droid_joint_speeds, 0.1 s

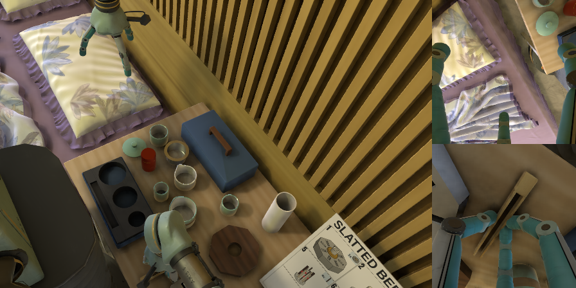R joints 62 41 -94 129 -153 104 150, 330 -158 776, 0 0 -100, 6 100 0, 11, tips 0 -19 147, 8 8 144, -8 8 144. L joints 97 61 -87 103 -127 122 -90, 469 359 1023, 0 0 -100, 0 -100 0, 142, tips 0 82 147, 71 -41 147, -71 -41 147. Torso joints 364. Camera 182 -389 1741, 41 40 -82, 81 -57 13

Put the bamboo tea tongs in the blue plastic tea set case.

[0.02, 0.01, 0.01, 0.02, 0.02, 0.01, -0.01, 1.00, 0.000, 0.000, 0.000, 0.000, 0.000, 0.000, 0.000, 0.000, 0.000, 0.00, 0.00, 0.00, 0.00, 0.00, 0.00, 0.00, 0.00, 0.000, 0.000, 0.000, 0.000, 0.000, 0.000, 0.000, 0.000, 0.000, 0.000]
